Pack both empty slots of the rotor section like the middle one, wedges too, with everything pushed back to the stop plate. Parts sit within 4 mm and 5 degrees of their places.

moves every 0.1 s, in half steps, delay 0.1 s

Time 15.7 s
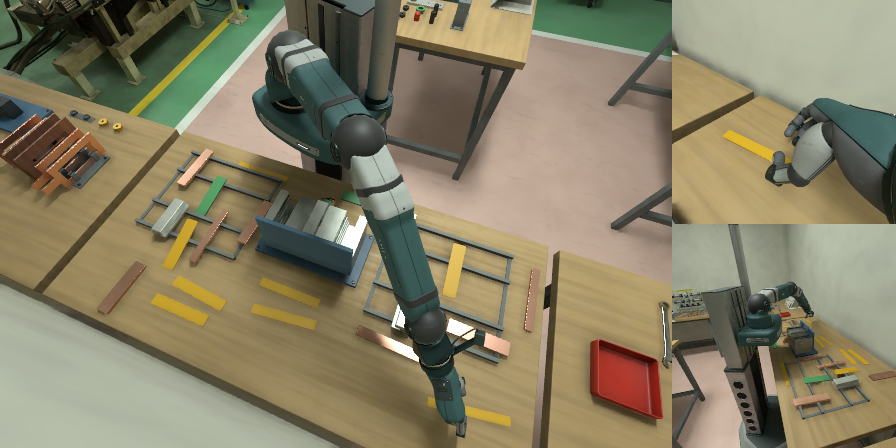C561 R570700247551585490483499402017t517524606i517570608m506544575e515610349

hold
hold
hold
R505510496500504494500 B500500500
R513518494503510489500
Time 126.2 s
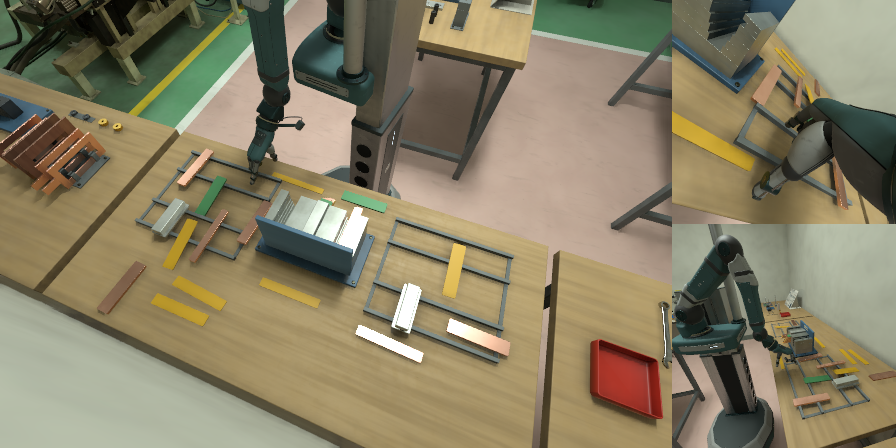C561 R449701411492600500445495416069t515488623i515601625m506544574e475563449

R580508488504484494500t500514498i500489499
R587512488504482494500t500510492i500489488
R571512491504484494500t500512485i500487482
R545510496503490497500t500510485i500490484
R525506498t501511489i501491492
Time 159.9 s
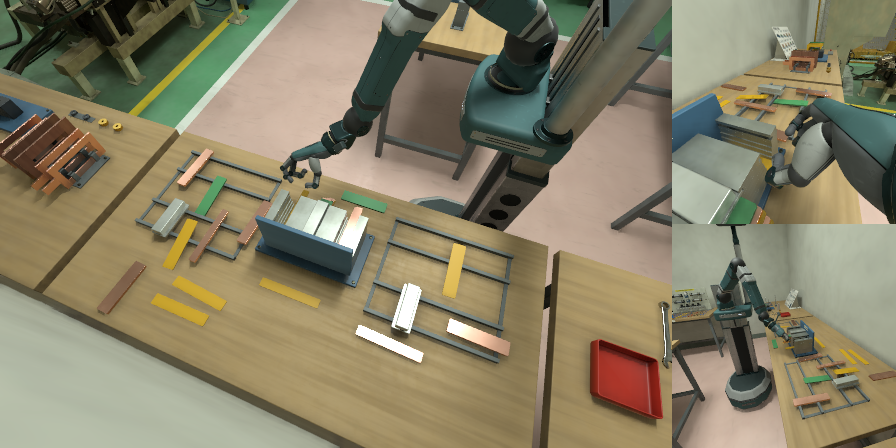C561 R479684382475575439408500538021t516522607i517572607m506543574e560569418

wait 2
Rt501498504i499503506
Rt501490513i498514515
Rt502478516i498526516
Rt498470512i500528509
Rt499477505
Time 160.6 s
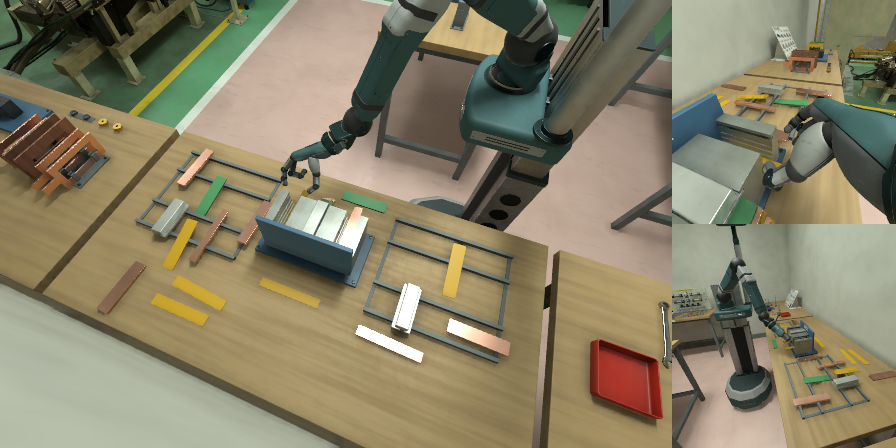C561 R479684381475575439408500538046t518507622i514593624m506543574e560569418

Rt498488500i501508499
Rt499495499
hold
R498496501t499508501i500494502
R489480504500502500500t500511501i500488502
R471466508498504501500t500512501i500488501
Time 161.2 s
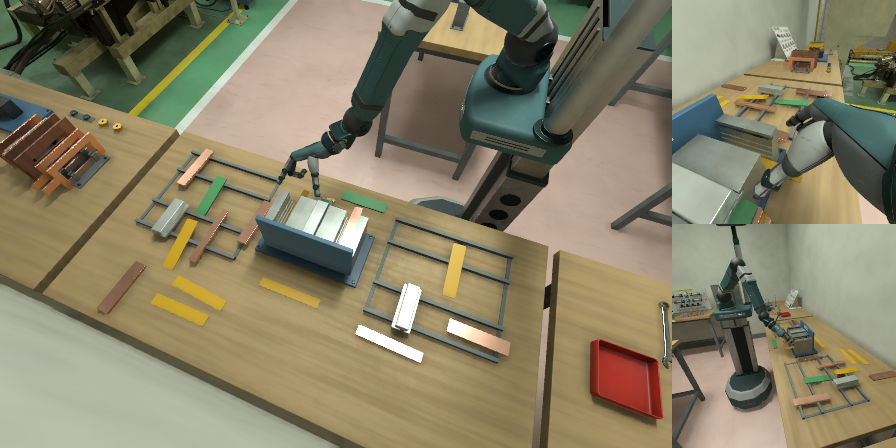C561 R479683382475575439408500538067t515491624i515603625m506543574e560569418

R444468516499506503500t500510500i500489500
R420480525499510503500i500490499
R404490530497510503500i500488500
R402496535497512503500t500502498i500488500
R404504540497512503500t500509499i500487500
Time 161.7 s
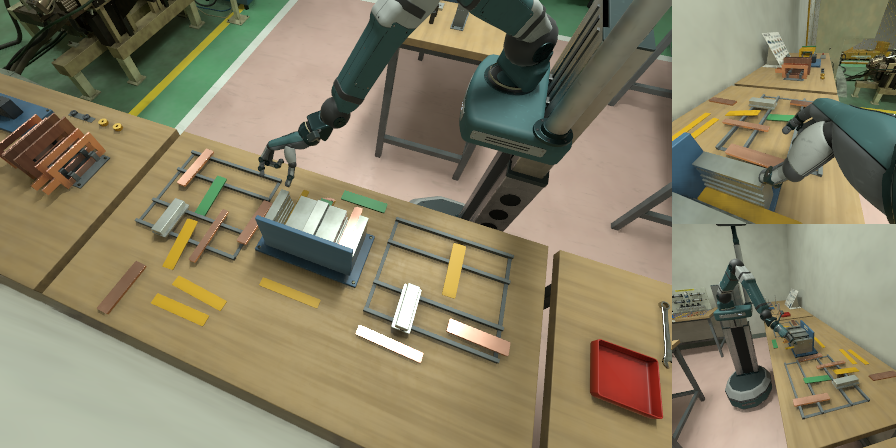C561 R461678386469573440411499545044t515504625i515583625m506543574e557571422

R406512546497512503500t500512500i500490500
R406518548497512503500t500512500i500495500
R407518550497512505500t500511500i500497500
R410518553497510505500t501500500i500497500
R415518554497510505500t501505499i501489498m500500499
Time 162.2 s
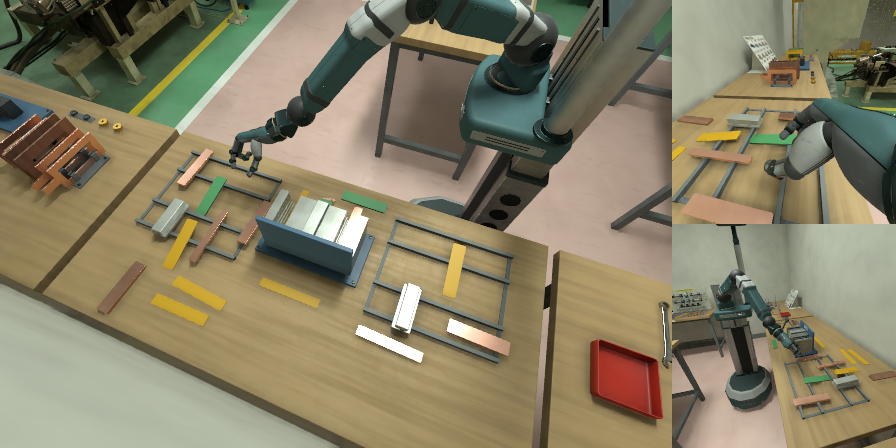C561 R437681397461571441416498553023t515519624i515572625m506543574e548586426

R430516549497510503500t500501500i500499500m500500501
R446512539499508503500t500509499i500494499m500500499
R468506525t499502501i499505501m500500501
Rt500504500i500498500m500501500
Rt499499501i499504501
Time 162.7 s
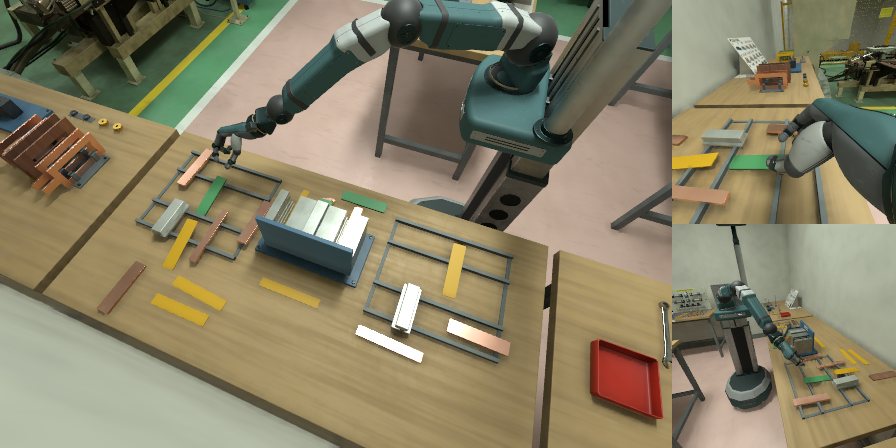C561 R422684406457570443419498558017t515524624i516568625m506543574e543601430

Rt500499500m500500501
hold
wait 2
R498500501
hold
hold
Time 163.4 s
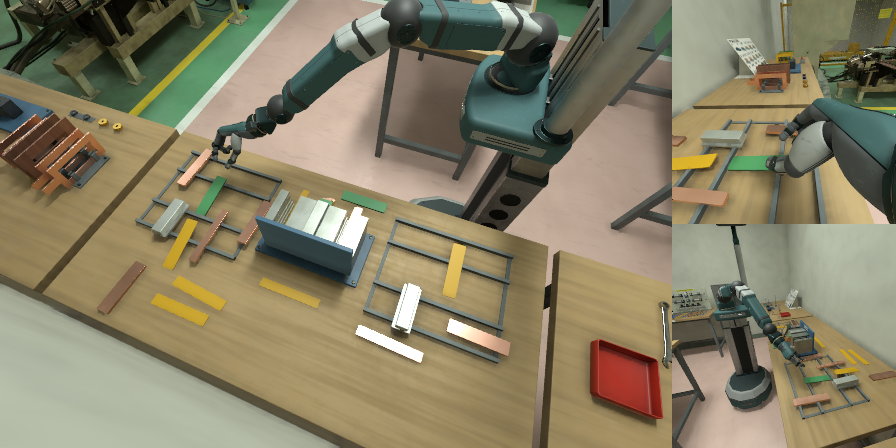C561 R422684406456570443419497559019t515523624i515570626m506543575e543601430

hold
B501500501
B507500511
B517500528
R499502498 B527501547
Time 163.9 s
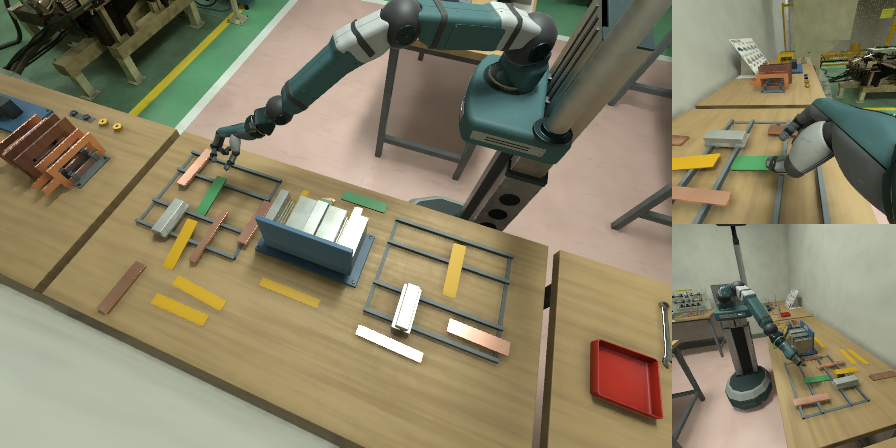C561 R422684403457569442418497557019t515523624i515570626m506543575e542602430

B534502558
R499502496 B536502560
B532501551
B522501536
R503496503 B510500518
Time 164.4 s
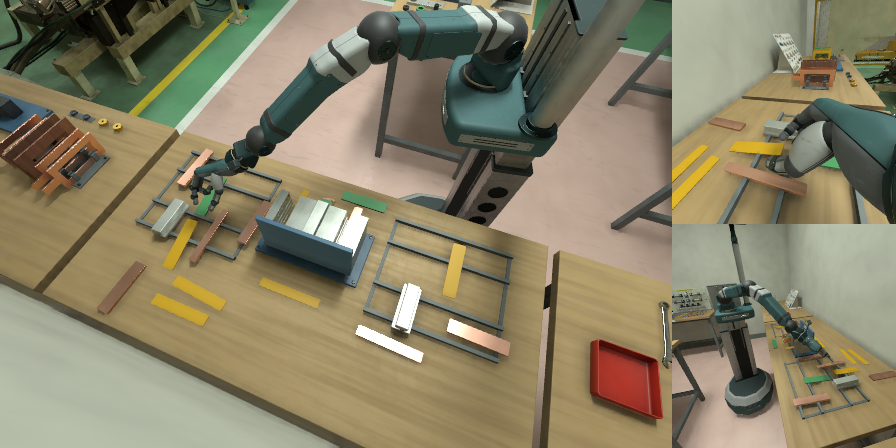C561 R415684367469570435409497541019t515523624i515570626m506543575e529602417

hold
R501496504
R499500503
hold
hold
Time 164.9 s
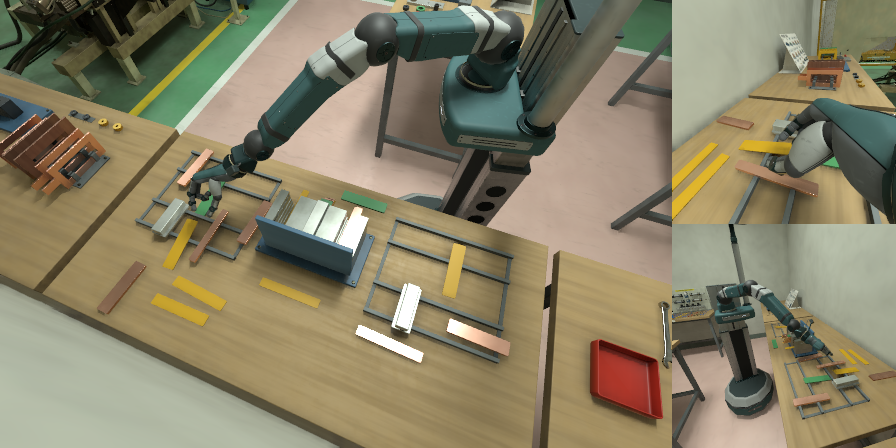C561 R416684364470570435408497539019t515523624i515570626m506543575e528602415

hold
R500518500
R500540500
R502556499
R501554497
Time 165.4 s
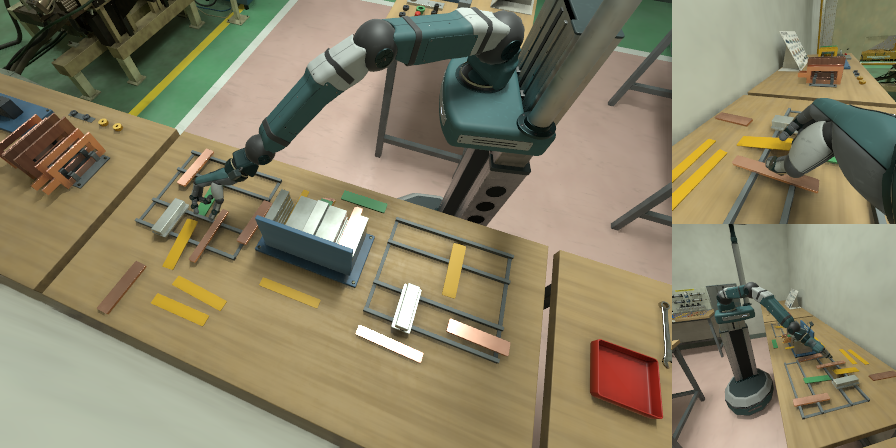C561 R416689364470570435408497539019t515523624i515570626m506543575e527605414

R502542499
R500528500
R501514502
R501506502
hold
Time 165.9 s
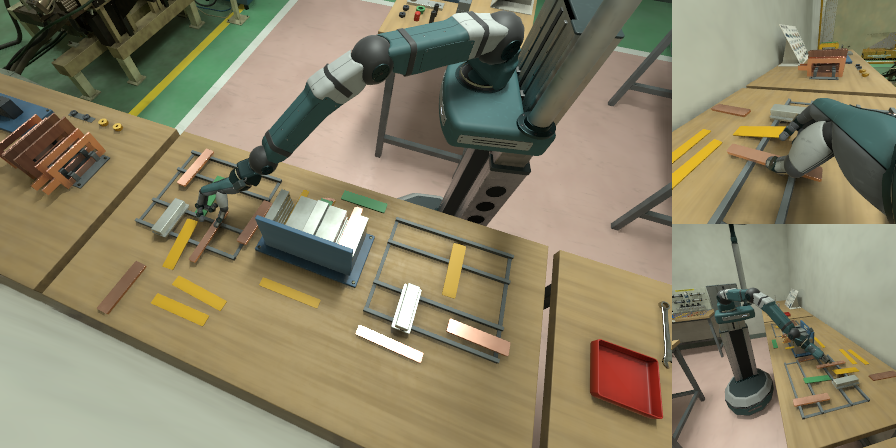C561 R416697364470570435408497539019t515523624i515570626m506543575e526613414

R500500500
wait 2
R500524500498500501500
R500548500
R500552500
R498536501
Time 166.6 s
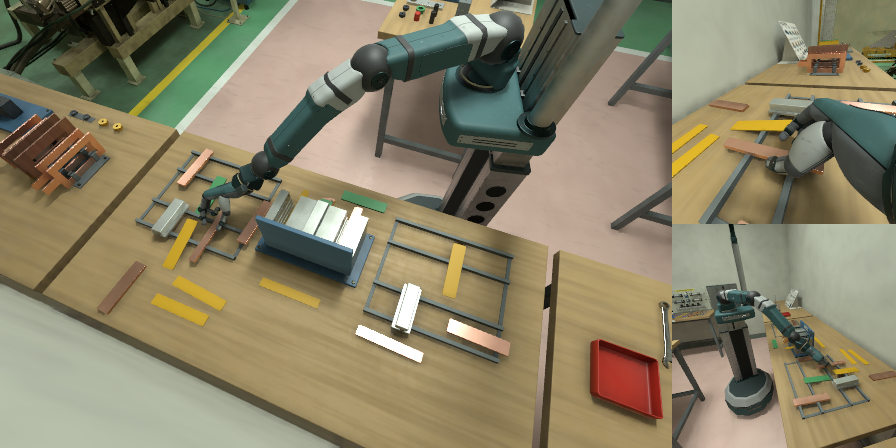C561 R416704364470569434408497539019t515523624i515570626m506543575e526617414

R501518502
hold
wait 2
Rt500505500i500493500
hold
Rt500505500i500493499
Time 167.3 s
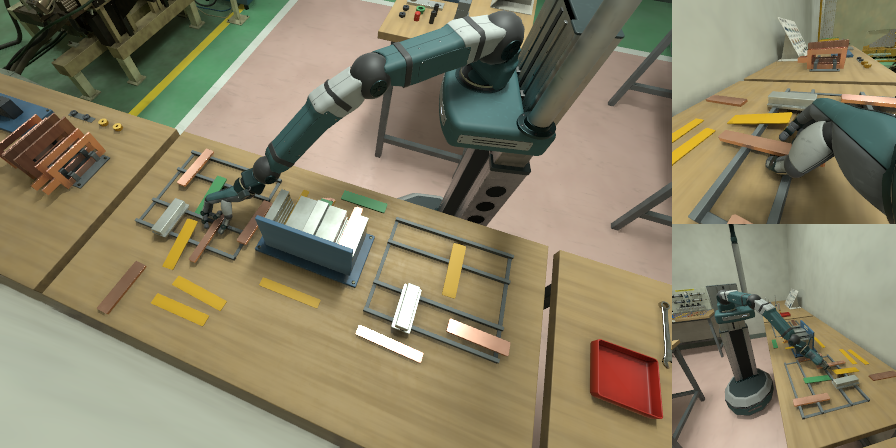C561 R416707364470569434408497539018t515523624i515569626m506543575e526622414

Rt500504500i501492499
Rt500504500i501494500
Rt500504500i500499500
Rt500503499i500496499m500500499
Rt501511497i502489496m500500497
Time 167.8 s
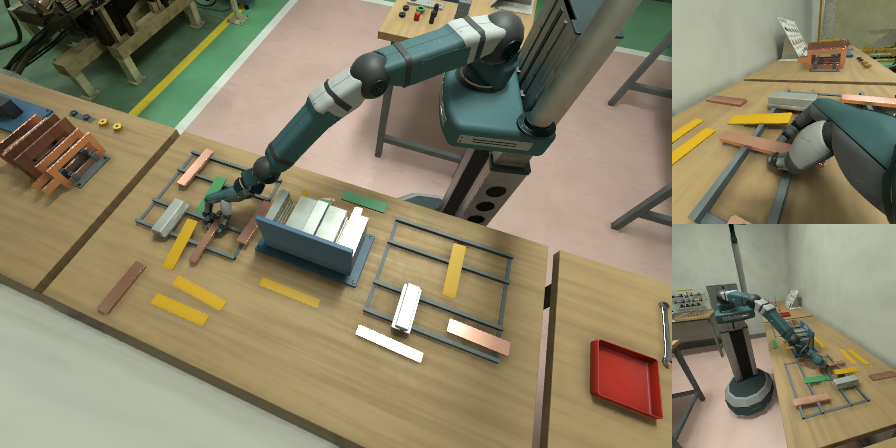C561 R416707364470569434408497539008t515529625i516562626m506543575e526622414

Rt501518494i503481493
Rt502520493i504480492m500500497
R500490500t501521493i503480492m500500497
R502472499m500500497
R513448496i503479492m500500497
R533428491500496500500t503520493m500500497
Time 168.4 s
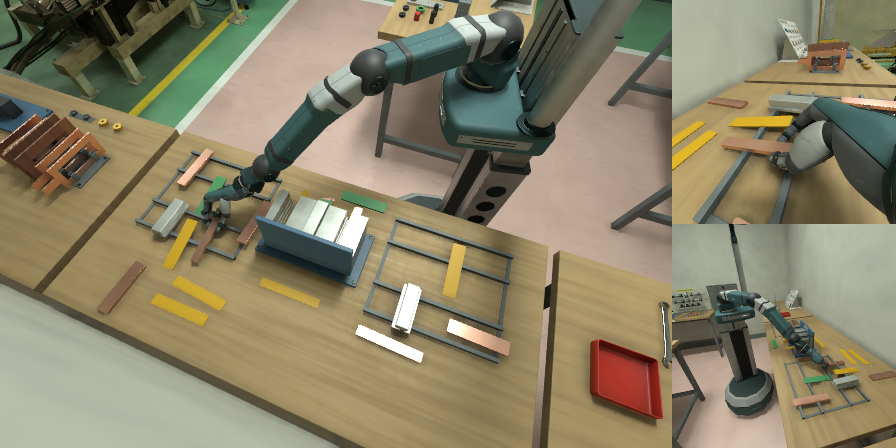C561 R416704364470569434408497539006t514531624i516560625m506544569e526620414

R552418485501494502500
R565418481501494502500t505520493m500500497
R575422477500492500500
R577422477500492500500m500500497
R579422478501492502500
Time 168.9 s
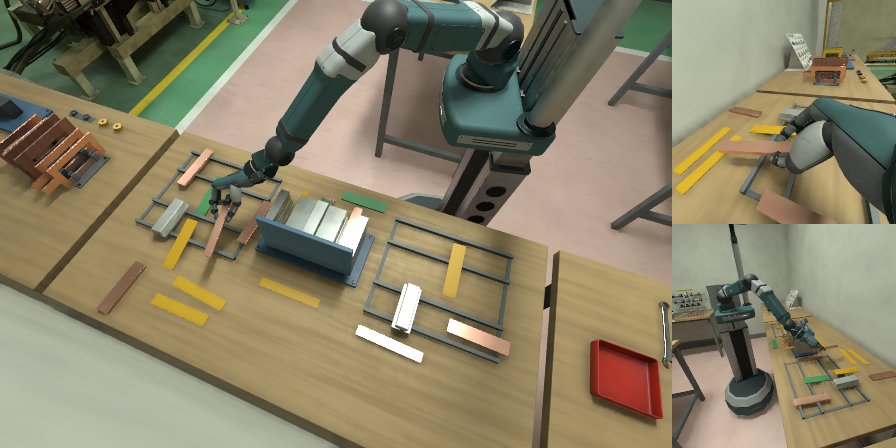C561 R431685360472569433406496535006t514531624i518559626m506544565e531593412

R578420481501492502500
R580424480500490500500t506520493m500501498
R582428481502490499500
R581440484502490499500
R571454487500492500500
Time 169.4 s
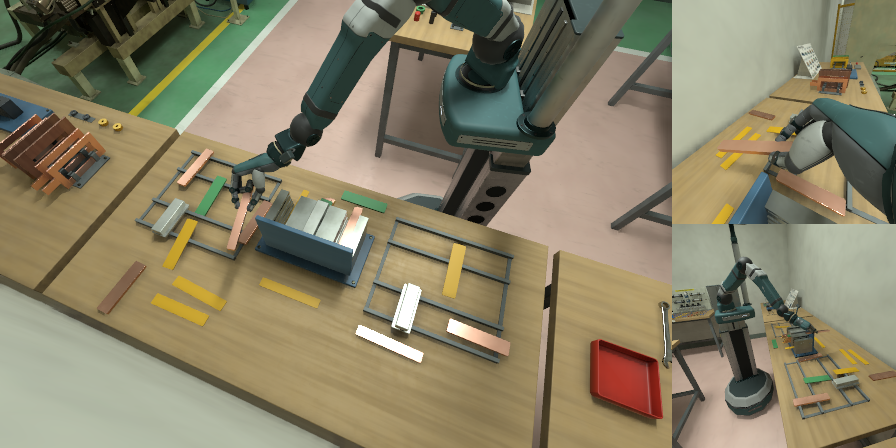C561 R451666356476569432404495528006t515531624i518559626m506545563e543570412

R549472490
R525486492
R507494496500498500500
hold
hold
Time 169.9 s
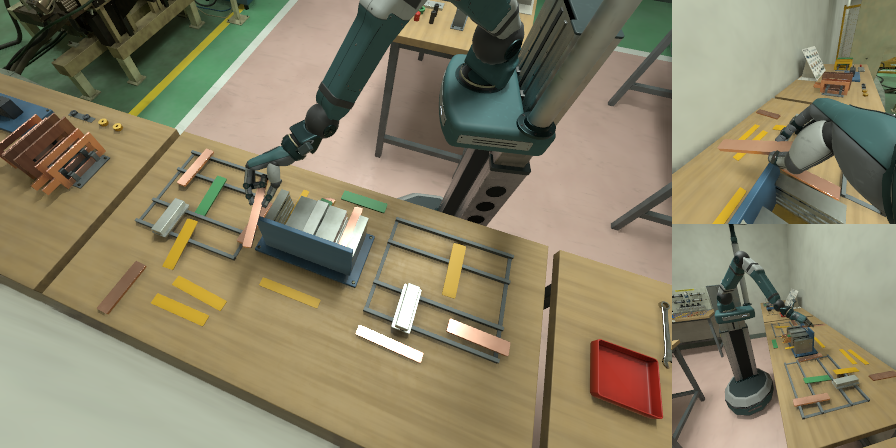C561 R459661355478569431403494525006t515531624i518559626m506545562e550562413

Rt506520493 B497500497
R502500499 B486500489
B471501478
R506494500 B457501466
B446502457
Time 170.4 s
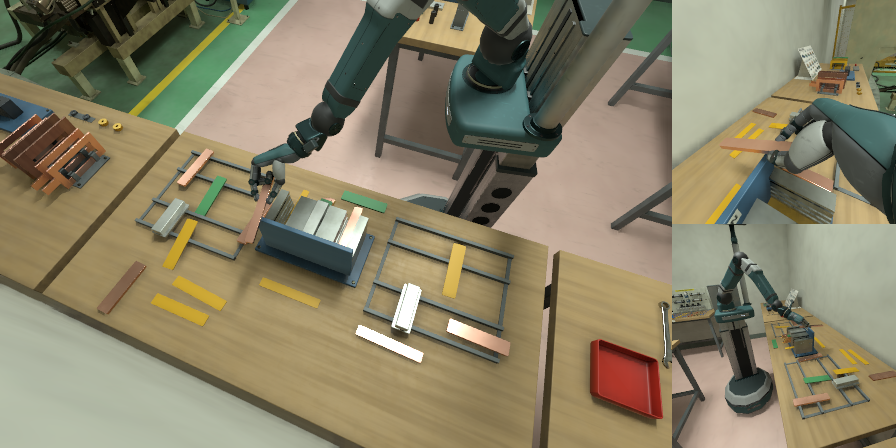C561 R463661360476570432404494528007t518531624i518560626m506545562e554562414

R501498502 B440503452
R501500502 B438503450
B441503455
B448502461
R500498500 B460501470
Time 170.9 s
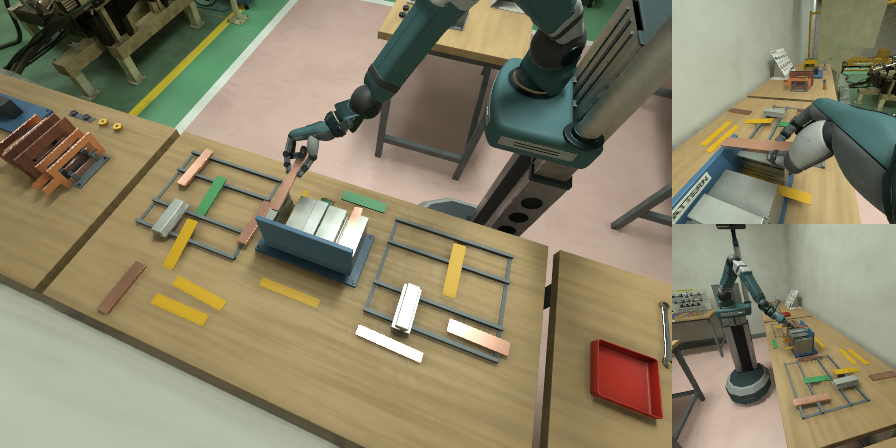C561 R481661379465569437410494544007t518531624i518560626m506545562e579562418

B474501481
hold
R497500499
hold
hold
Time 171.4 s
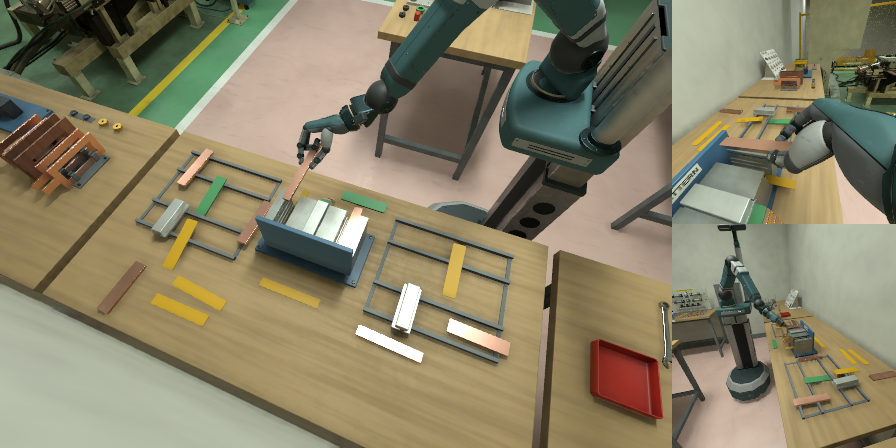C561 R487661384462569439412494548007t518531624i518560626m506545562e590562418

hold
hold
hold
R488518496499500498500
R476538491
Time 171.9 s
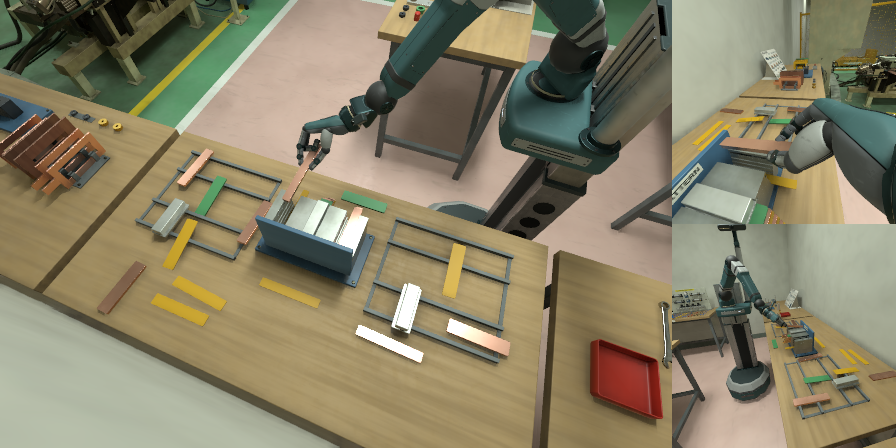C561 R487661383462569439412494548007t518531624i518560626m506545562e590562418

R467556488501500496500
R462560487
R472546490501500497500
R484526495
R493510498500500500500
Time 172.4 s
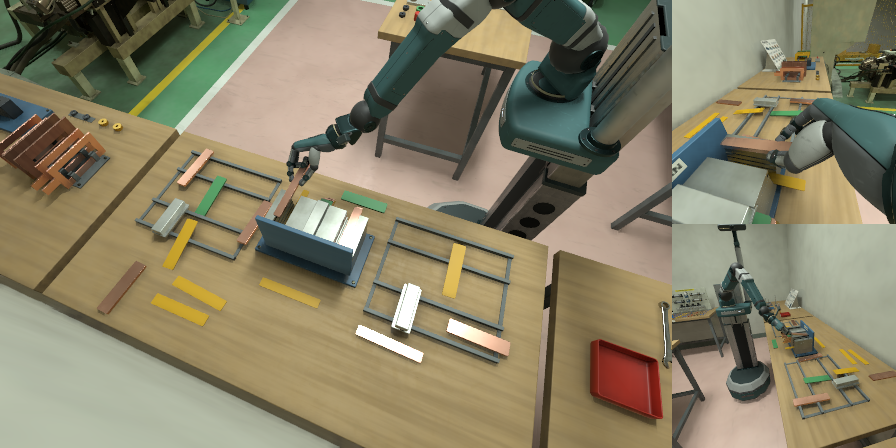C561 R479674380465571439412497547007t518531624i518560626m506545562e581574415

R498504501
R498500501
hold
hold
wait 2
R502498499
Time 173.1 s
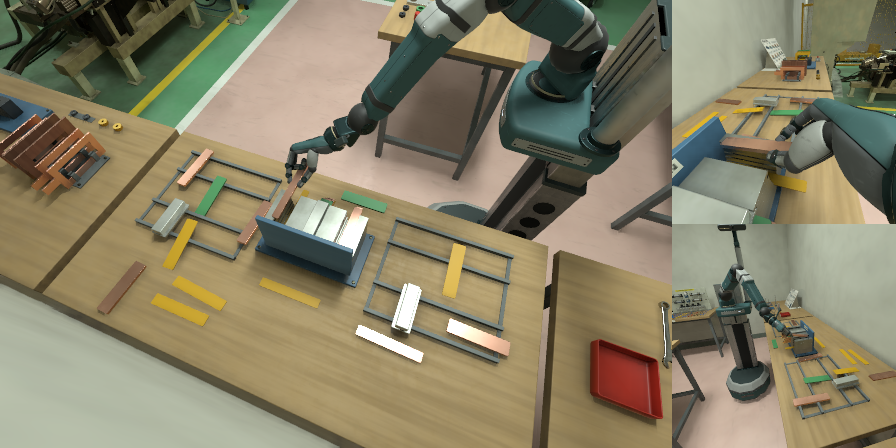C561 R478676380465571439412497547007t518531624i518560626m506545562e580576415

hold
hold
R502496499
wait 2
R502494499507494502500
R501490497514490504500
R501486497518486504500
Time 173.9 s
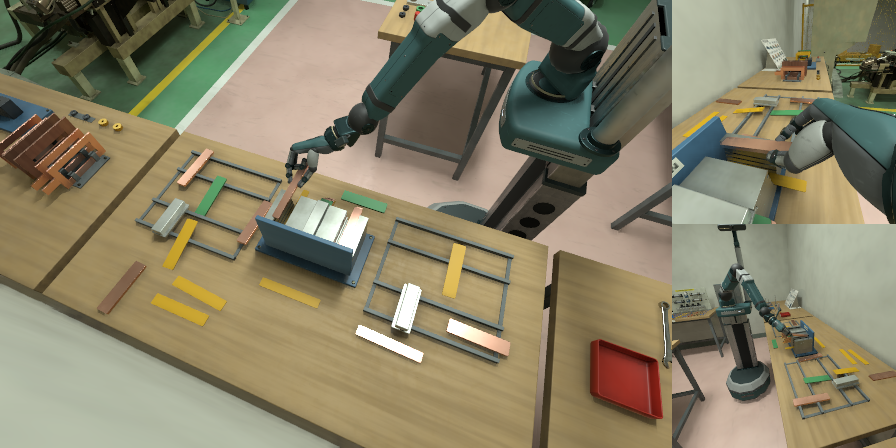C561 R479675380465572440411496546007t518531624i518560626m506545562e581575415

R501490497518486504500
R502510499510492505500
R502534499501498504500
R502550499496502501500
R500550500494502502500
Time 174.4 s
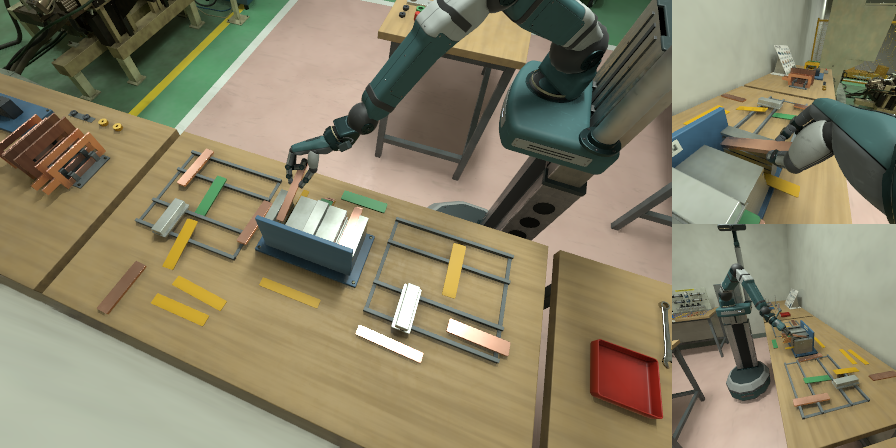C561 R479677380467577446408488538007t518531624i518560626m506545562e580576415

R503550501494502502500
R503546501494502502500
R503532501
R503518501497502503500
R503506501499500503500
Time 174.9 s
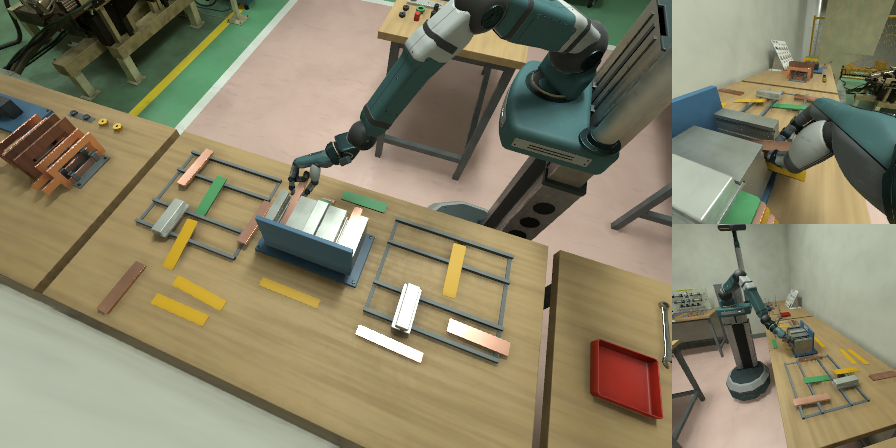C561 R479689380465575444409488540007t518531624i518560626m506545562e576585414

R502502499502498499500
R501500497
R502500499504498499500
R502500499506498498500
R500500500505496496500
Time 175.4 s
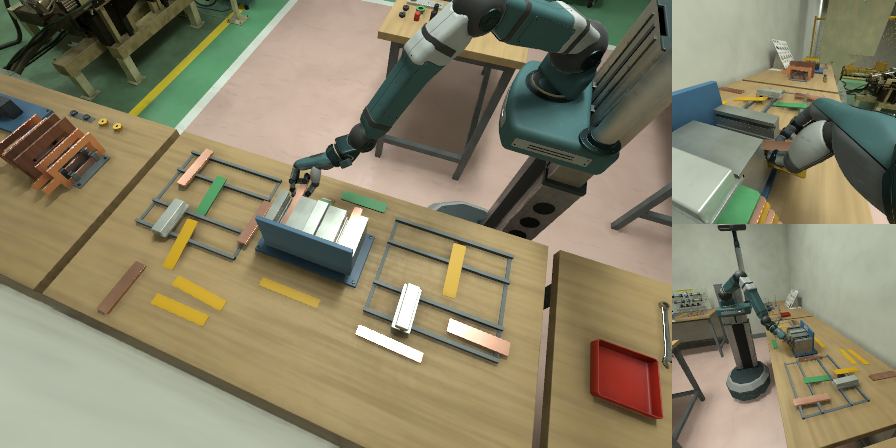C561 R479691380466576444409488539007t519531624i518560626m506545562e575586413

R500506500502498499500
R502514499498500501500
R502518499496502501500
R502518499496502501500
R501518502496502499500
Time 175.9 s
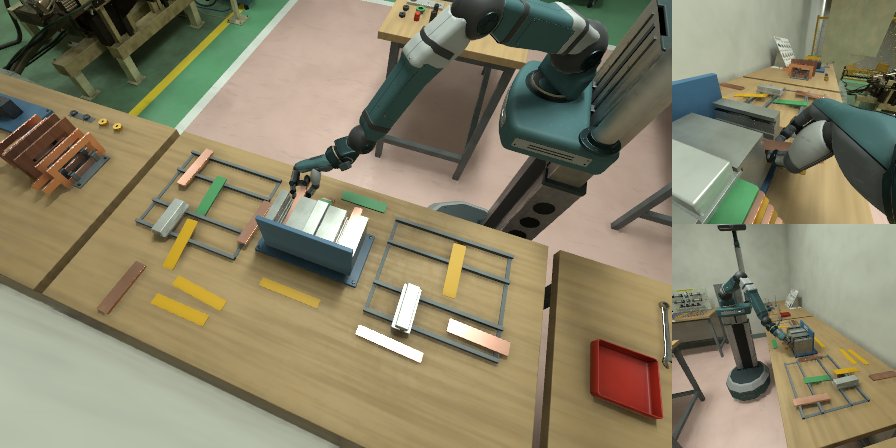C561 R479693380467577445409488539007t519531624i518560626m506545562e575588413

R500518500498502494500
R498518501501502489500
R496516501502500487500
R497508503503500491500
R499500503501500496500
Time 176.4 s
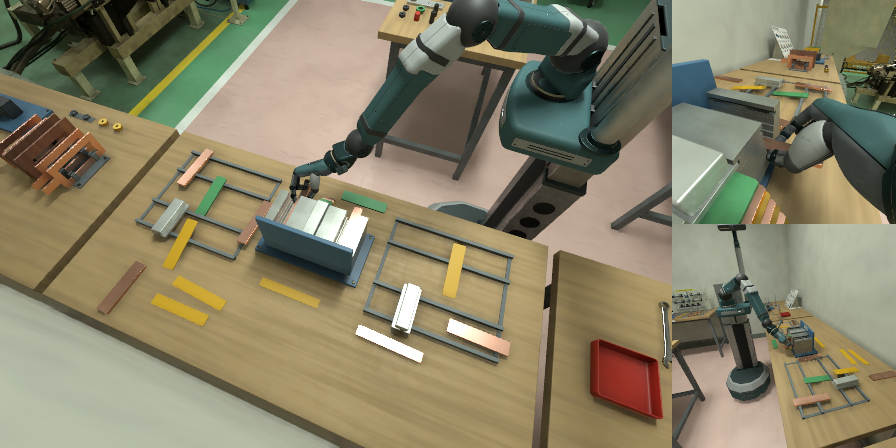C561 R479698380471578445409494540006t519531624i518560626m506545562e573591413

R501498502
Rt502519494i501478491
hold
hold
R501502502t502510497i502489496
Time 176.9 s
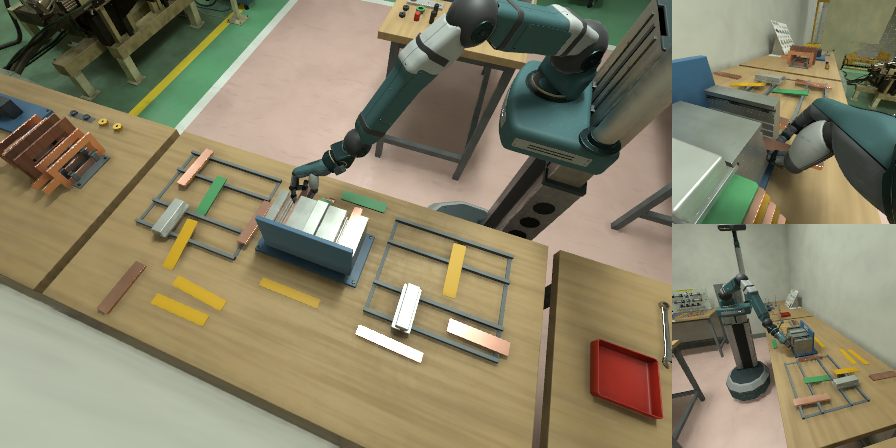C561 R479699380472579445409495540007t518530624i516559625m506545562e573591413

Rt501501500i501501500
R501500502t501498500i501503500
Rt501497500i501504500
Rt500491500i501511500m500500502
Rt498491500i499510500m500498507
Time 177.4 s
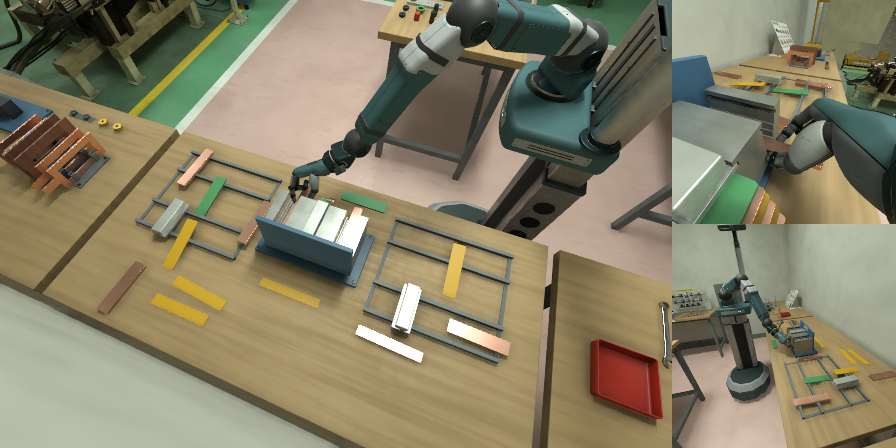C561 R479699380472579445409495540012t518527624i517563626m506545562e573591413

Rt497496500i498507500m500499509
Rm500499507
Rm500500505
Ri499500500m500500503
hold
hold
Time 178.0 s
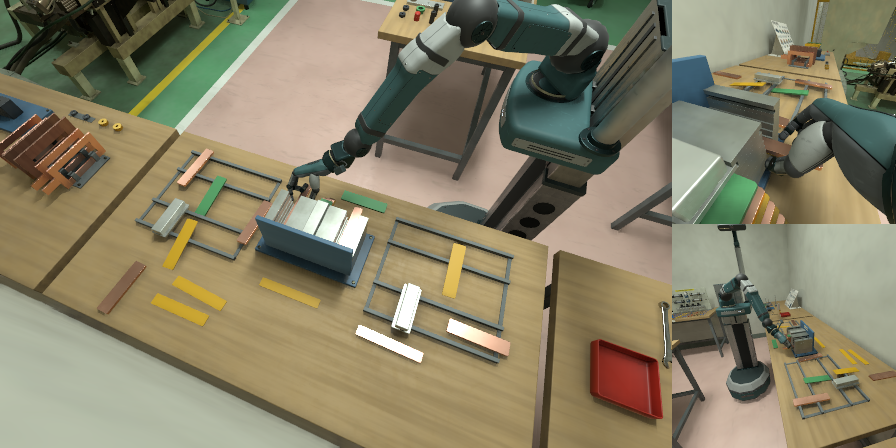C561 R479699380472579445409495540021t516522625i515572626m506543573e573591413

R506500513500502500500m500501501
R516500537500504500500
R527498563500508500500
R535498581500512500500
R525498582500512500500
R499496572500512500500
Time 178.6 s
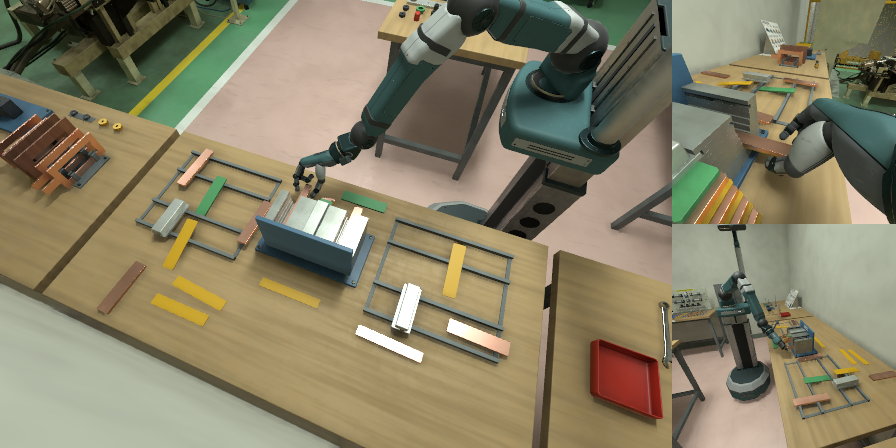C561 R484698391469579447411495545021t516522625i515572626m506544574e574587418

R478494543
R475496502
R480498477500496500500
R485496473
R489496480500496500500
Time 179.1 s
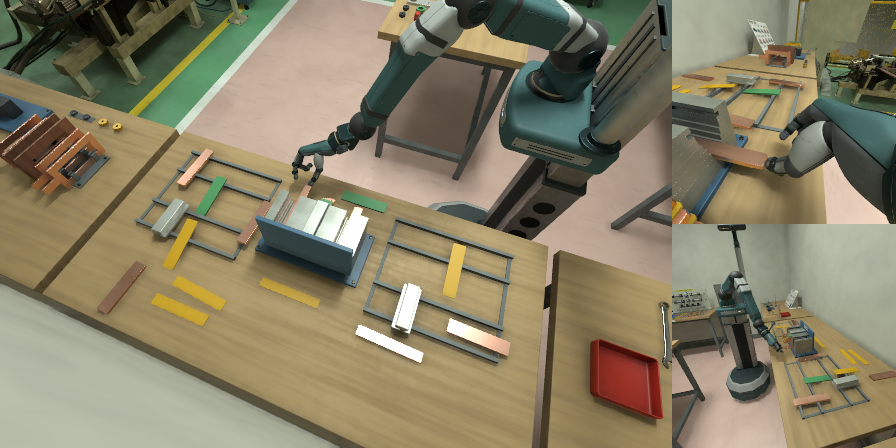C561 R481697398466579448413495549021t515522624i515572626m506544574e573587421

R492496484
R496498487t500501500
R497498491
hold
R497500499500500500500
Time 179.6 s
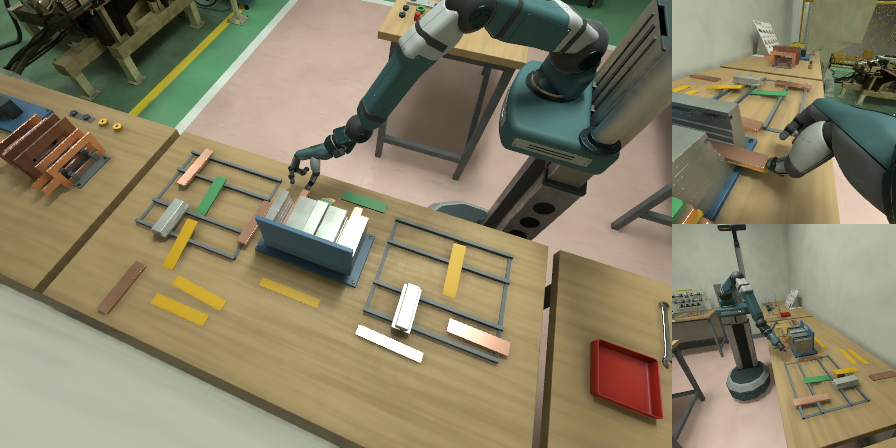C561 R479697394468579448412495547020t513523624i515572626m506544574e573587419

Rt503500500
Rt504499500
R499500498500500500500
R502498506t505496501i500501500
R507490521503502501500t505496501
R509478527t505496501i500501500
R508464516t500499500
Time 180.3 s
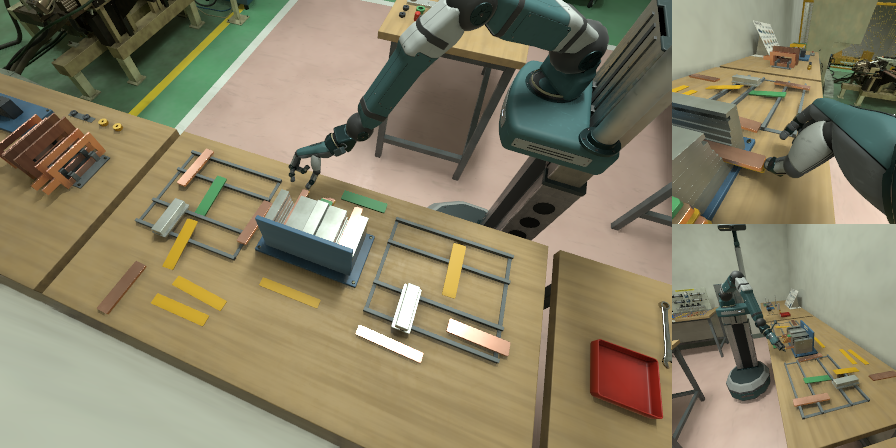C561 R480696396467579449412495547023t517520625i515573626m506544574e574586420

R502466506t498500500
R500482500
hold
hold
hold
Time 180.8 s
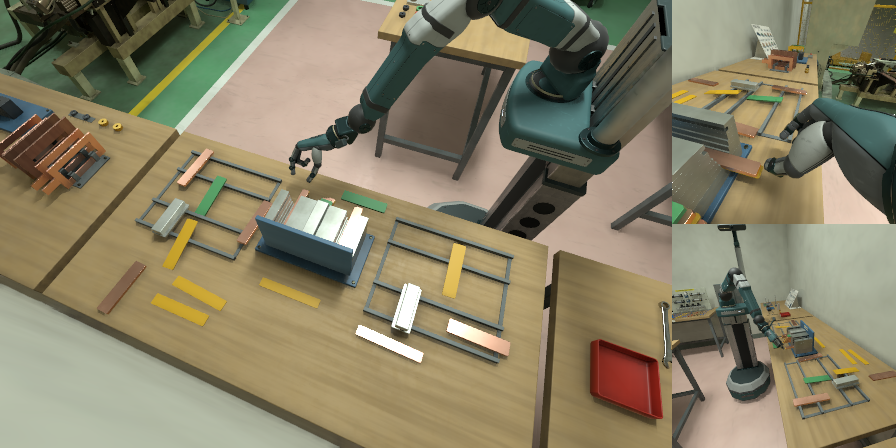C561 R480690398467580449412494548024t516520625i515573626m506544574e576581421

hold
B504500501
B510500503
B518500505
B525500505
B533500505
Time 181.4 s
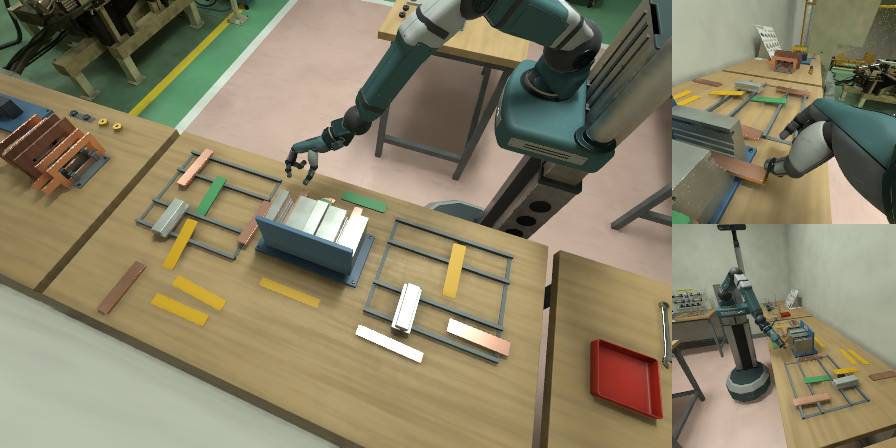C561 R477690395468579448411494545024t516520625i515573626m506544574e573581421

B540500506
B547500508
B552499511
B557499514
B562500518
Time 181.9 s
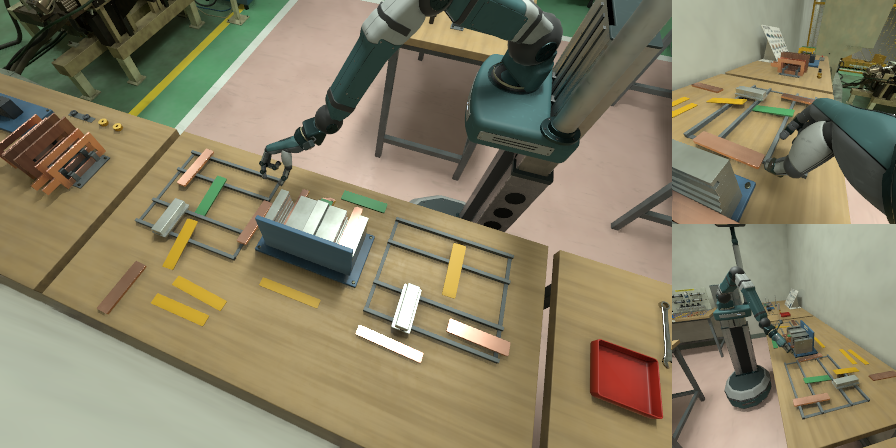C561 R457690395471580447409494541024t516520625i515573626m506544574e553581425

B567500522
R499500498 B571500523
B573500524
B574501527
B576501529
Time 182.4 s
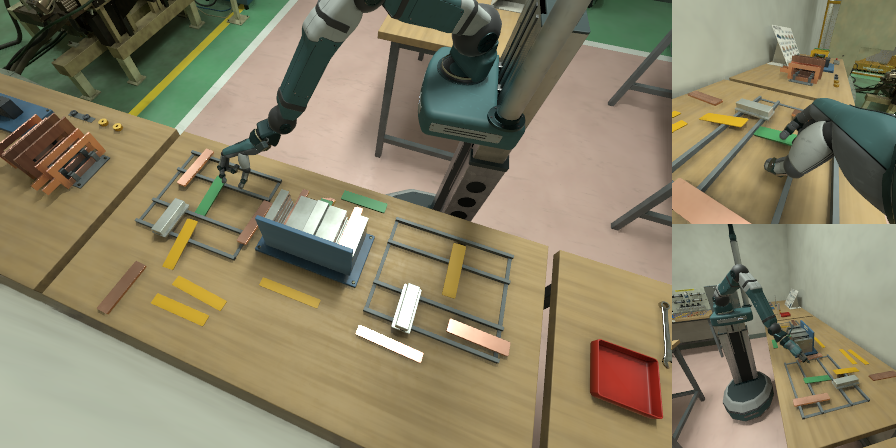C561 R427690392475579445406495534024t516520625i515573626m506544574e522581429

B577501528
B576501527
B574501528
B572501527
B570501526
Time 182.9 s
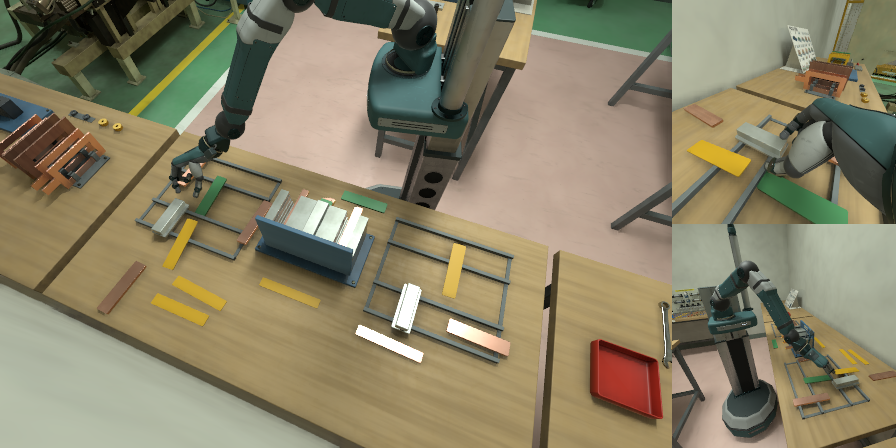C561 R396690384481579442403495525024t516520625i515573626m506544574e486581430

B566501525
B562501523
B556501520
B551501519
R499500503 B545500516
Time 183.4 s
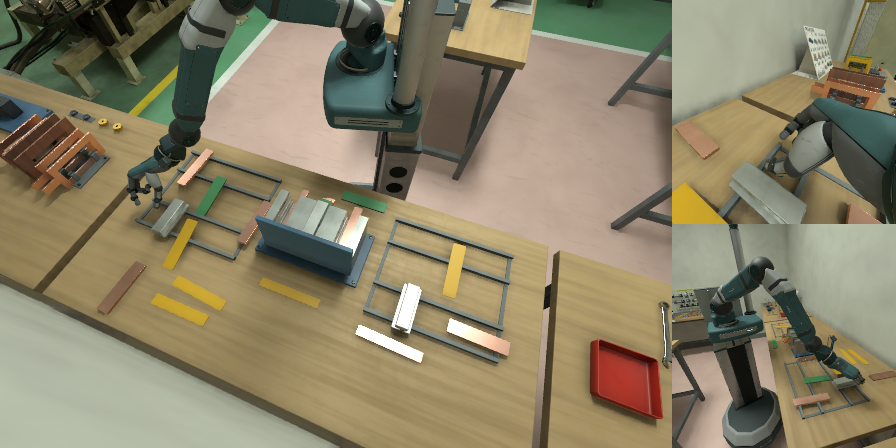C561 R371690374486580441402495517024t516520625i515573626m506544574e456581428

B539500513
B531500512
B524500510
B516500506
B508500503
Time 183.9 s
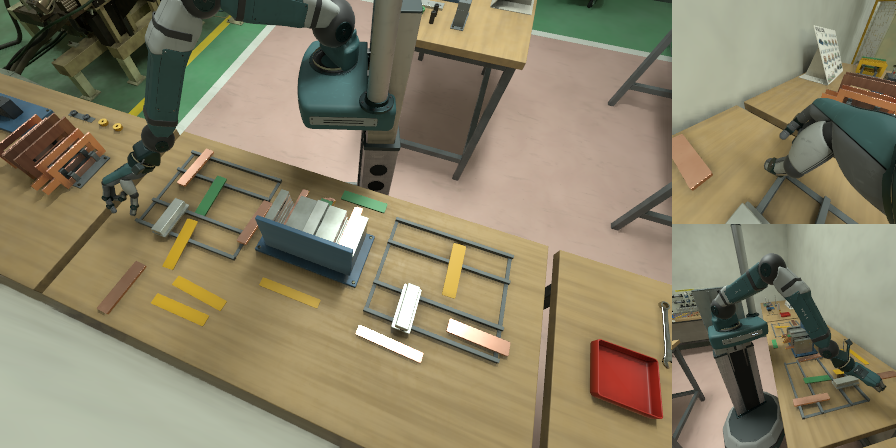C561 R357691369488580441401494513024t516520625i515573626m506544574e439582426

R503498501
hold
hold
hold
R513502481504494499500
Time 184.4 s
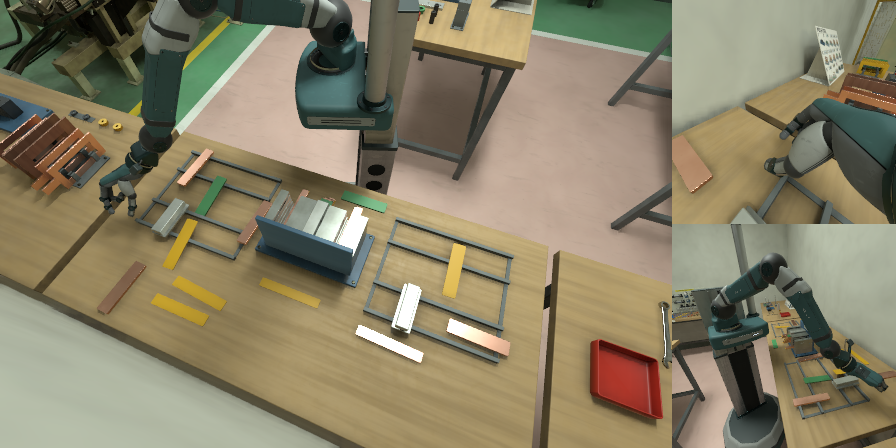C561 R357690369488580441401494512024t516520625i515573626m506544574e437581426

R529502459506488498500
R542504437509482497500
R551508426511480494500
R561508419513476494500
R565508417513476496500
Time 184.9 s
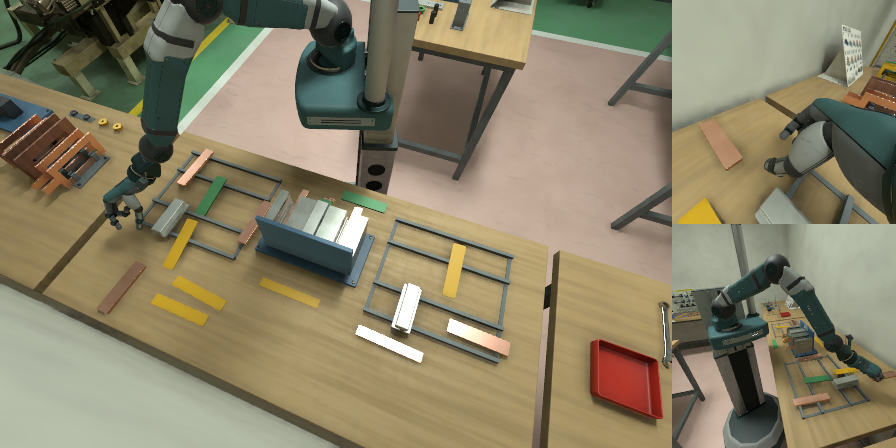C561 R366692356498584446400497499024t516520625i515573626m506544574e440582421

R570508418513474496500
R571508422513476496500
R573508423513474496500
R576508424513474496500
R579508427513474496500
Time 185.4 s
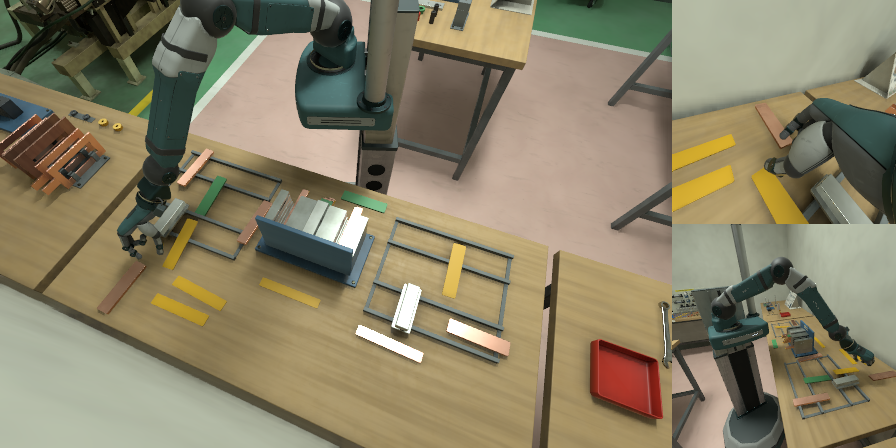C561 R384694336512590457403502477024t516520625i515573626m506544574e447583411

R580506429514474497500
R581508433512474498500
R584508436512476498500
R587508438514476497500
R586508442514474497500
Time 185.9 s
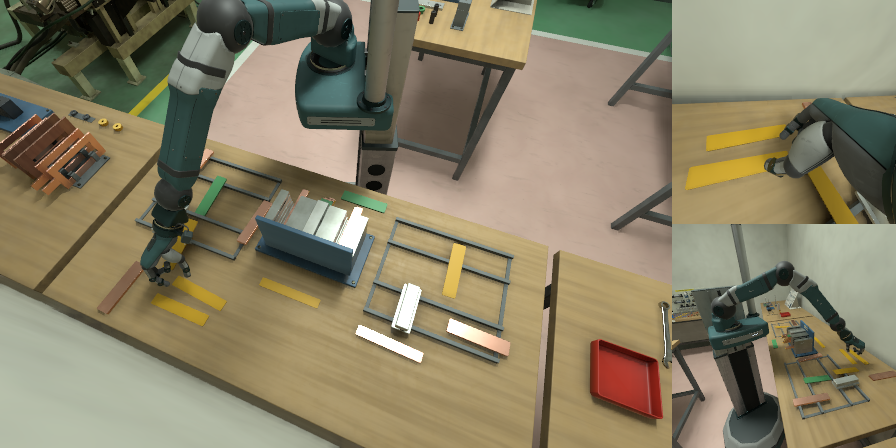C561 R405697320522594472410508457024t516520625i515573626m506544574e455585402

R582508448512476498500
R573506455510480499500
R554504467506484500500
R535502480504490501500
R518500490502496499500
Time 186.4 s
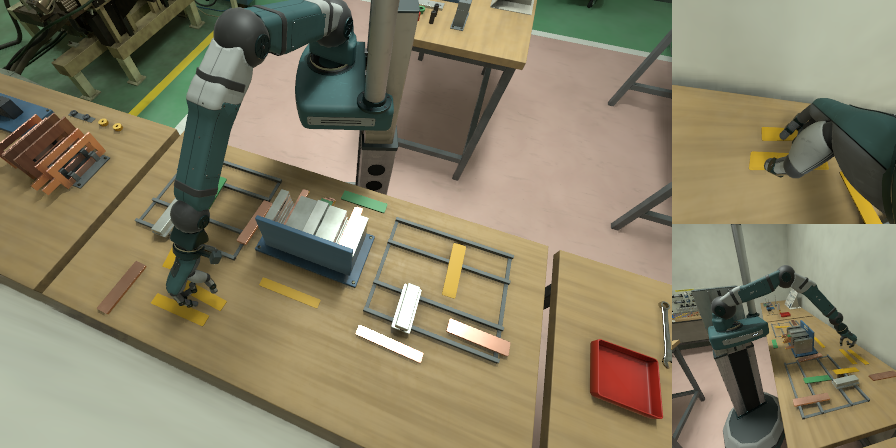C561 R422699309526595486420513442024t516520625i515573626m506544574e463589395

R509500495
hold
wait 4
R499500503
hold
hold
